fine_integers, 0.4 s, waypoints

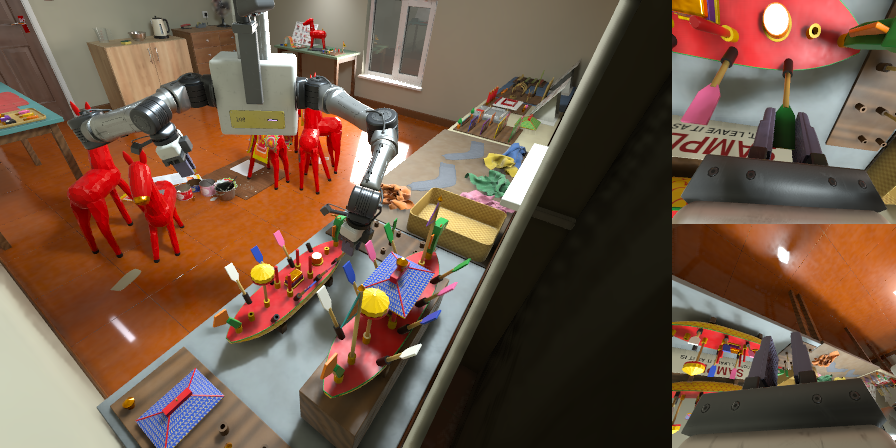R 473 -158 1080, -13 24 -96, -99 -14 10, 20. L 646 324 921, -9 -12 -99, -77 64 -1, 23. Base. Camera 1337 208 1552, -78 8 -62, 6 100 4
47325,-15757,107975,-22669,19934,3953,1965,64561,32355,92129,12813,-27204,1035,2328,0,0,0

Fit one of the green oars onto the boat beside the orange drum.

47297,-15737,107954,-22669,19935,3956,2022,64323,32139,91217,12798,-27144,954,94,-1,4,0
